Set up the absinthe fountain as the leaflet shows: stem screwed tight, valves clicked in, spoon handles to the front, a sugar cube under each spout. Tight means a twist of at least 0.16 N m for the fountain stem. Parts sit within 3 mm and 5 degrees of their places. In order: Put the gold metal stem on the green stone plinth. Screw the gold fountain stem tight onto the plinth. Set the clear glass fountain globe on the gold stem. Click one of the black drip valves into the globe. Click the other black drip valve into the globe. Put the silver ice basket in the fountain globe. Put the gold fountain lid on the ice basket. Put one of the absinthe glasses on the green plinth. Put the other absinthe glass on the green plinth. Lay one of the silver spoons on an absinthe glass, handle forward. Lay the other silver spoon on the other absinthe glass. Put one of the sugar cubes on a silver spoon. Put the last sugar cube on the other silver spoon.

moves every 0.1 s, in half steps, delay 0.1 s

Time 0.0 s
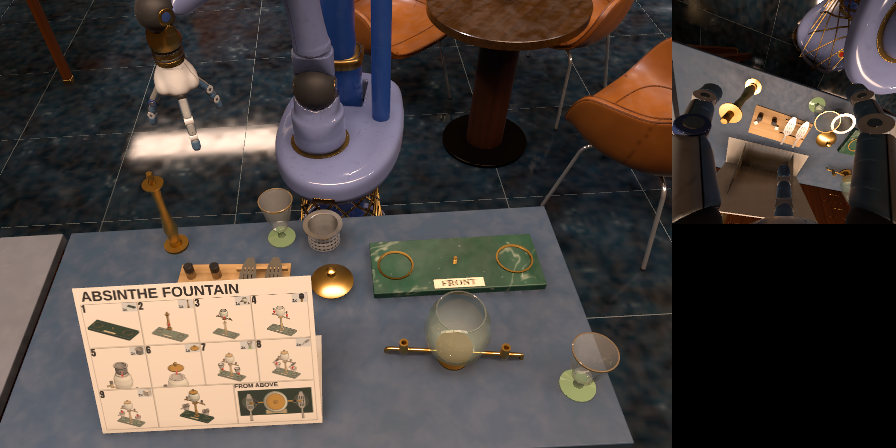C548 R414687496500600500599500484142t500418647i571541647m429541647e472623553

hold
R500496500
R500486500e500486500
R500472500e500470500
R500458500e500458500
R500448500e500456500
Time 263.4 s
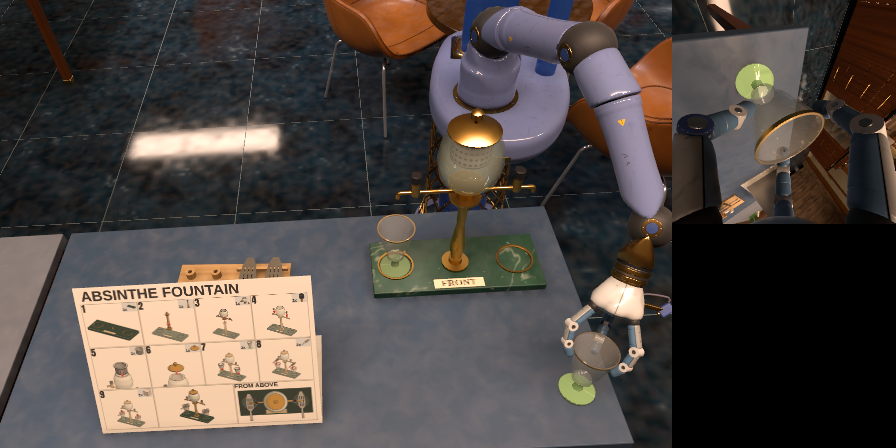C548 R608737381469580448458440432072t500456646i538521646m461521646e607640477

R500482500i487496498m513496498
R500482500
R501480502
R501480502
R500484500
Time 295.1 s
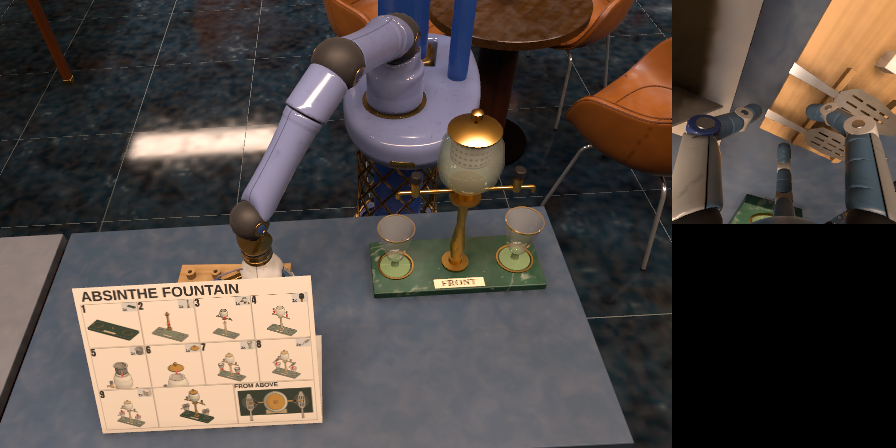C548 R454757426500600497503503600058t500463647i532518647m468519647e497644476

R501512502
R500512500
R500510500
R500508500
hold
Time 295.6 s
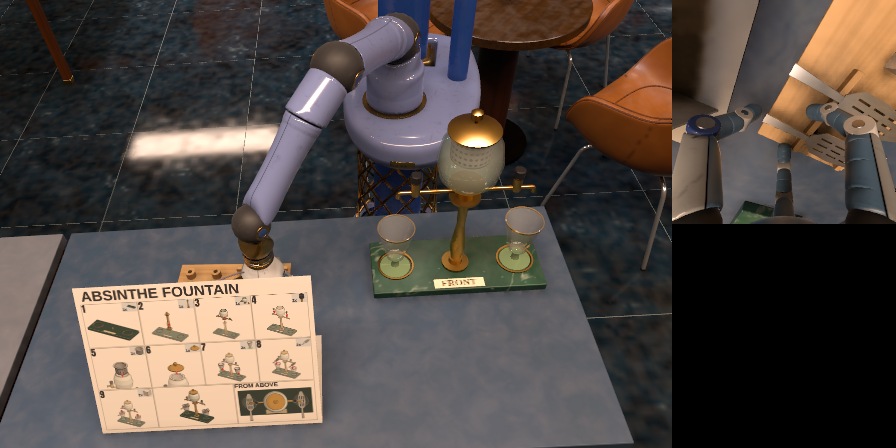C548 R454760426500600497503503600058t500463647i532518647m468519647e496645476

R500500500
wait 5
Rm499500500
R500498500
Rt500503500i498498500m502498500
Rt500508500i493496500m507496500
Rt500501500i498499500m502499500
Rt500505499i493496498m506497498
Rt500504500i497498500m503498500
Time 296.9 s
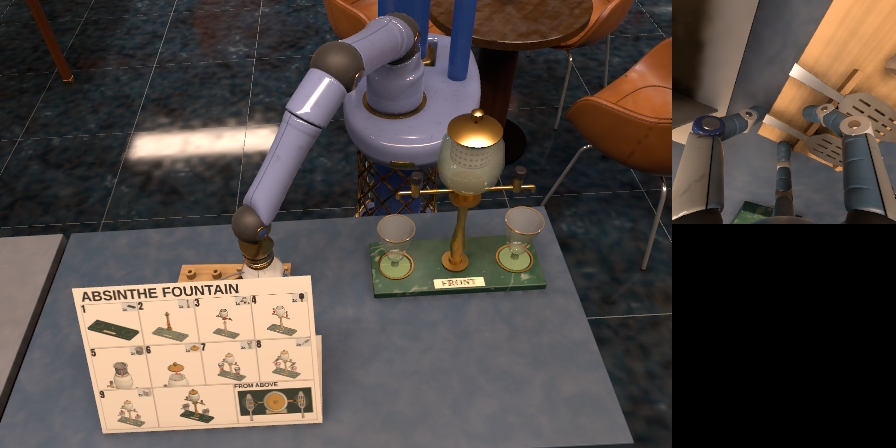C548 R454760426500600497503503600049t500467647i528516647m472516647e496645476

Ri496498500m504498500
Rt500504500i497499501
Rt500501500i499499500m501500500
Rt500505498i495497498m505497498
Rt500508497i491494496m510494496
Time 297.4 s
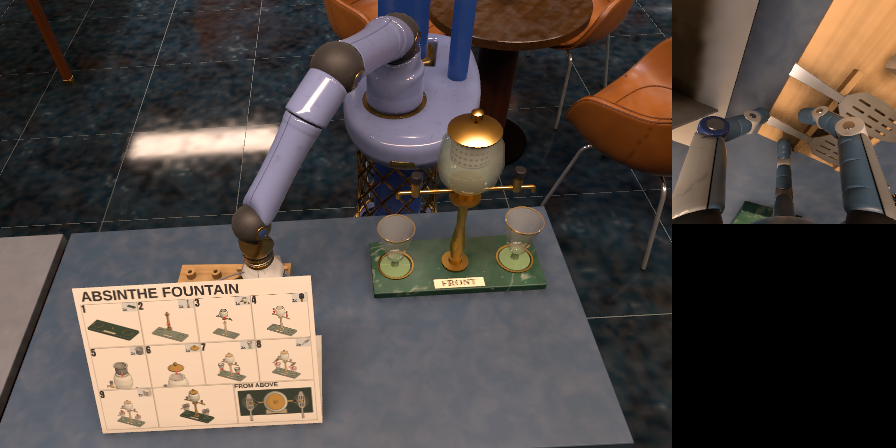C548 R454760426500600497503503600039t500472646i523513646m476514646e496645476

Rt500508497i490494496
Rm507496498
Rt500495502i506504503m494503503
Rt500494503
Rm493504503
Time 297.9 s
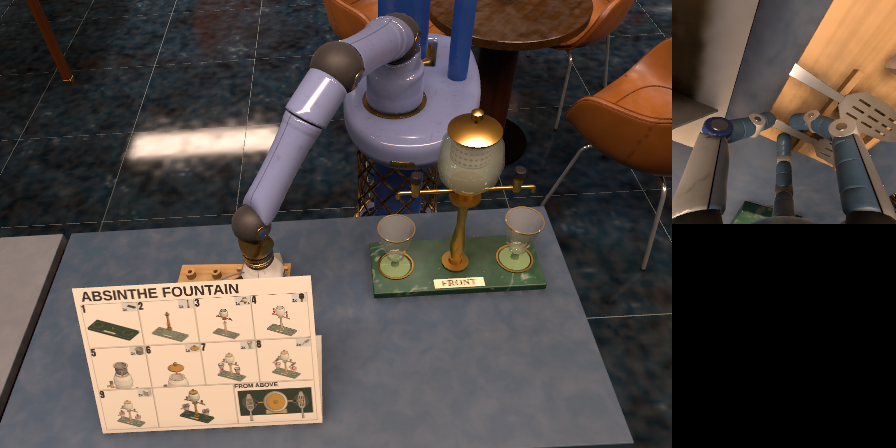C548 R454760426500600497503503600026t500477645i517510644m482510644e496645476

hold
hold
R499500503494498500500t500505500i497498500m503498500
R499500503487498500500
R499498503t500505500i496498500m504498500
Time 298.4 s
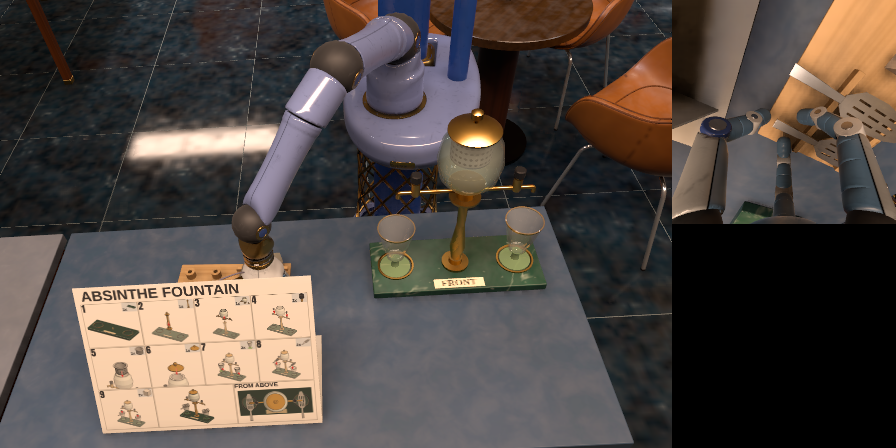C548 R454760426500600495502505600034t500475646i521513646m478512646e496645476

Rt500505500i496498500m504498500
Rt500505500i496498500
Rt500505500i496498500m504498500
Rt500505500i496498500m504498500
R500500500t500505500i496498500m504498500
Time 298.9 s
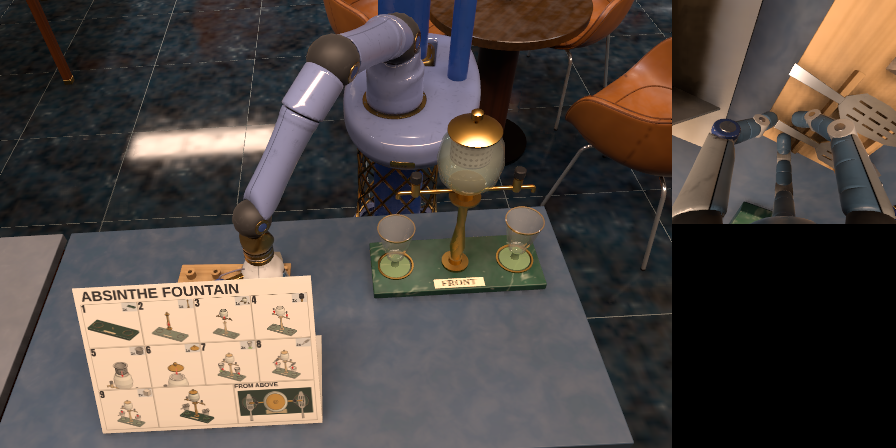C548 R454760427500600491502509600019t500484647i515509646m484509646e495643477

Rt500505500i496497500m504498500
Rt500505500i496497500m504498500
Rt500501500i496497500m504498500
Rt500502498i497498498m503498498
Rt500505496i493497495m507496495
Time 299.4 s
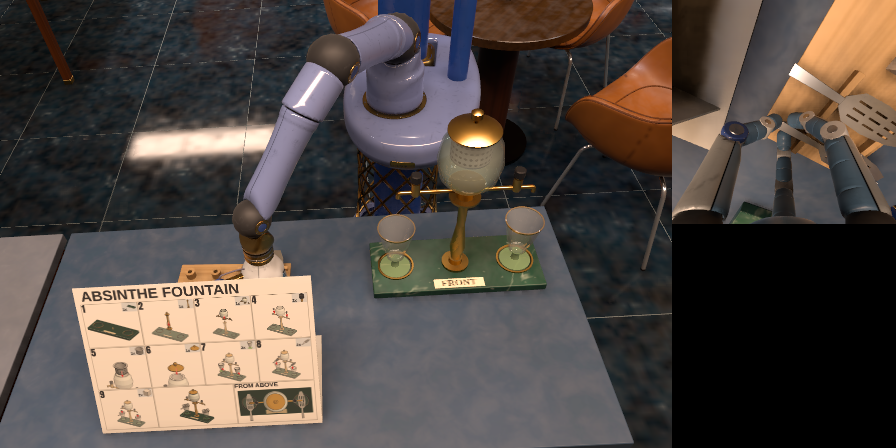C548 R454760427500600491502509600010t500489647i512506647m487507647e495643477

Rt500508495i490495493m510494493
Rt500507497m510495495
hold
Ri492497496
Rt500503499
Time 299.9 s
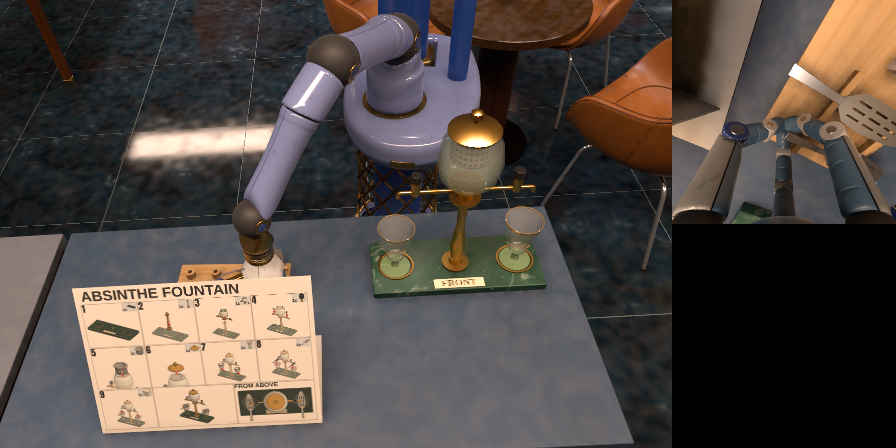C548 R454760427500600491502509600000t500494644i507504644m493504644e495643477

Rt500497503i503502503m497502503
Rt500500503i501500503m500500503
Rt500501502i500500502
Rt500504500i497498501m504498500
Rt500496499i501501500m499501499
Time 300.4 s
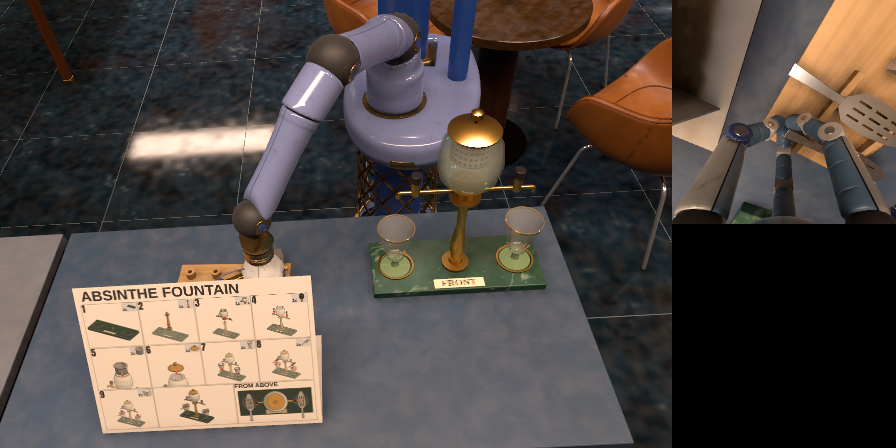C548 R454760427500600491502509600002t500493647i508505647m492505647e495643477

Rt500490500i506503500m494504500
R500498500t500488500i508505500m492505500
Ri507504500m493504500
hold
hold
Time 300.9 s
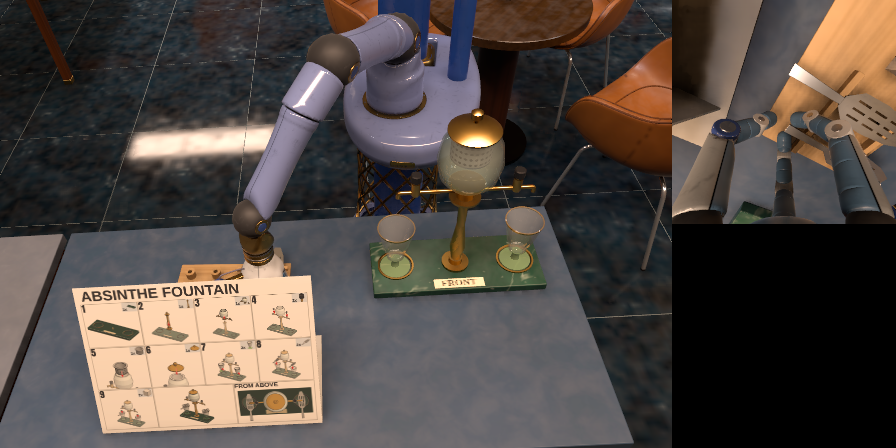C548 R454760427500600491502509600021t500481647i516509647m484509646e495643477

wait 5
R501500502502500499500
R501500502506500500500
R501500504509500501500
R501500504511502501500
R501500502510502499500
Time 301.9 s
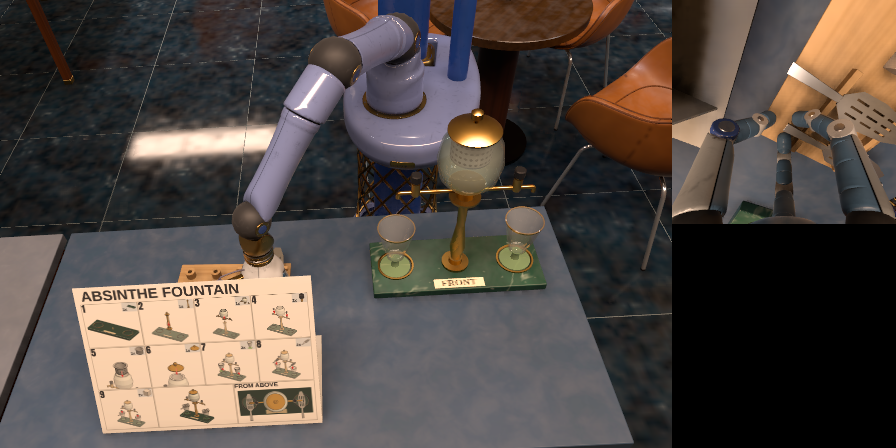C548 R454760427500600496502504600022t500481647i516510647m484510646e496645476

R501500502508500499500
hold
hold
hold
Rt500504500i498498500m502499500
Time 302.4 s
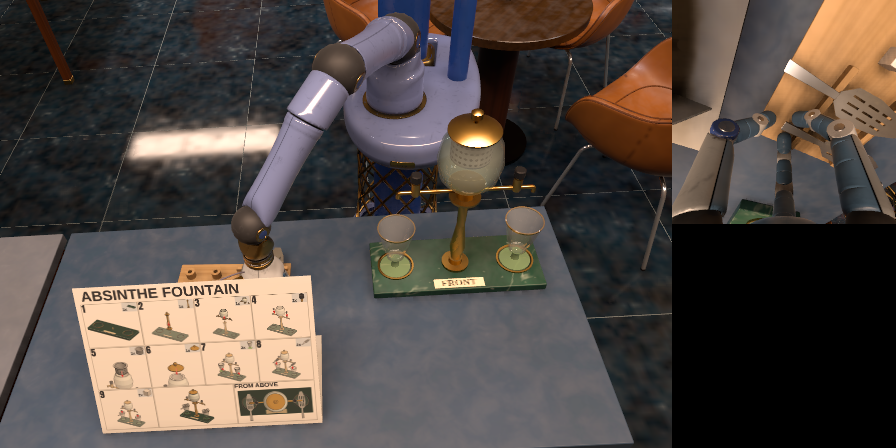C548 R454760428500600500502500600022t500481647i516510647m484510646e497646475

Rt500506500i496497500m504497500
Rt500506499i496497500
Ri495498500m504497500
Rt500503498i496498498m503498498
Rt500504498i494497497m505497497
